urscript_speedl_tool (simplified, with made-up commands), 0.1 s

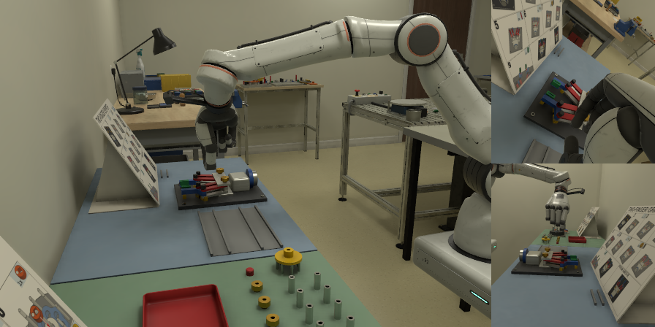R -102 316 1062, 0 100 0, -16 0 99, 5, tips 24 48 154, 25 86 157, 9 61 105, -14 57 94, -30 56 84. Base. Camera 1264, -1 28 96, 100 2 0

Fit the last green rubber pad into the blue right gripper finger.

halt
